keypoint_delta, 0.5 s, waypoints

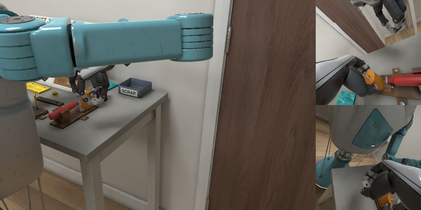R -187 364 760, -1 100 0, -99 -1 -10, 19, tips 15 29 124, 24 63 125, 6 64 125. L -257 411 914, 2 100 0, -99 2 -10, 35, tips 16 -23 124, 24 -73 125, 6 -71 125. Base. Camera 1277, 1 45 89, 100 -1 0

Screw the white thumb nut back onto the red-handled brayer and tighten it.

R500500500485499499515500502t500514496i500497500m500490496 L500500500494500500505500501t500503500i500497500m500497500 B500500500
